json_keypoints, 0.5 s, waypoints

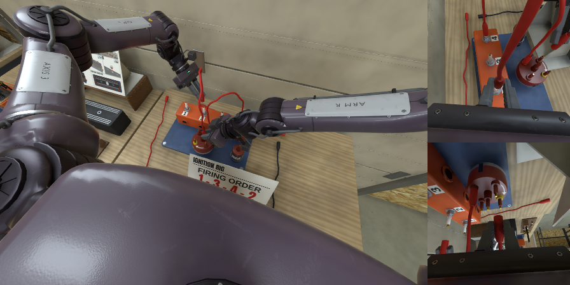R 389 170 1017, 5 67 -74, -100 8 0, 16. L 553 267 1034, -14 -63 -76, -98 21 0, 16. Base. Camera 117 27 1515, 44 18 -88, 38 -93 0
{"right": {"points": [382.2, 90.2, 1105.7, 406.5, 169.0, 1016.7, 371.0, 171.8, 1016.6]}, "left": {"points": [568.9, 342.5, 1126.2, 535.3, 270.6, 1034.4, 570.1, 263.0, 1034.5]}, "base": [0.0, 0.0, 0.000]}

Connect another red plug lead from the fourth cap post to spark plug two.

{"right": {"points": [382.0, 91.6, 1077.0, 398.6, 171.0, 988.1, 378.7, 172.6, 988.0]}, "left": {"points": [569.7, 342.5, 1102.6, 542.7, 269.4, 1010.8, 562.2, 264.8, 1010.9]}, "base": [-0.2, -0.1, 0.000]}
